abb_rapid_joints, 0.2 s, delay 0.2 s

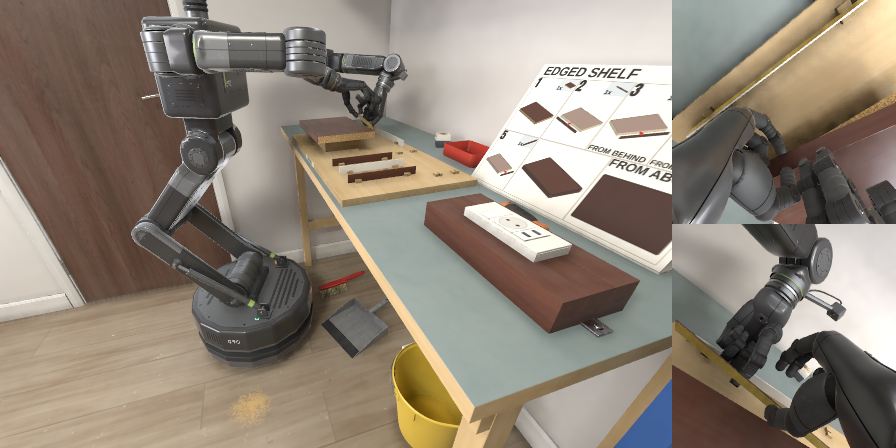R joints 91 7 -99 105 -157 74 -90, 487 136 974, 40 15 -91, 83 36 42, 42, tips 15 18 124, 24 75 125, 6 76 125, -10 41 66, -21 39 59. L joints 85 28 -87 53 111 -107 51, 476 179 939, -86 -38 -34, -32 -13 94, 9, tips 18 -30 107, 19 -62 108, 7 -45 63, -11 -43 56, -22 -42 51. Torso joints 287. Base. Camera 477 -1009 1147, -8 87 -49, 100 7 -3
T_ROB_R: MoveAbsJ [90.8,7.1,-98.8,105.1,-157.3,74.0,-90.3], vmax, fine, tool0;
T_ROB_R: g_MoveTo 42.3;
T_ROB_R: Set_thumb [14.9,18.2,124.2];
T_ROB_R: Set_index [24.2,75.2,125.2];
T_ROB_R: Set_middle [6.0,75.9,125.5];
T_ROB_R: Set_ring [-9.9,40.6,65.5];
T_ROB_R: Set_little [-21.0,39.4,59.1];
T_ROB_L: MoveAbsJ [85.2,28.4,-86.7,53.2,110.6,-106.7,51.4], vmax, fine, tool0;
T_ROB_L: g_MoveTo 8.8;
T_ROB_L: Set_thumb [17.9,-30.0,107.1];
T_ROB_L: Set_index [19.2,-62.1,108.3];
T_ROB_L: Set_middle [6.6,-45.5,63.0];
T_ROB_L: Set_ring [-10.5,-42.8,56.4];
T_ROB_L: Set_little [-22.3,-42.0,50.8];
Set_torso [287.0];
Set_base [0.0,0.0,0.0];

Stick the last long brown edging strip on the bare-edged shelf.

T_ROB_R: MoveAbsJ [92.8,7.1,-93.4,104.6,-136.7,75.8,-96.0], vmax, fine, tool0;
T_ROB_R: g_MoveTo 42.8;
T_ROB_R: Set_thumb [15.0,17.8,124.2];
T_ROB_R: Set_index [24.2,75.3,125.2];
T_ROB_R: Set_middle [6.0,76.0,125.4];
T_ROB_R: Set_ring [-9.9,40.6,65.2];
T_ROB_R: Set_little [-21.1,39.3,58.9];
T_ROB_L: MoveAbsJ [82.0,28.6,-85.3,50.3,114.0,-107.2,52.0], vmax, fine, tool0;
T_ROB_L: g_MoveTo 0.0;
T_ROB_L: Set_thumb [18.2,-37.4,103.5];
T_ROB_L: Set_index [19.7,-53.8,104.1];
T_ROB_L: Set_middle [6.6,-45.5,62.8];
T_ROB_L: Set_ring [-10.3,-42.9,56.6];
T_ROB_L: Set_little [-21.9,-41.6,51.0];
Set_base [0.1,0.1,0.0];
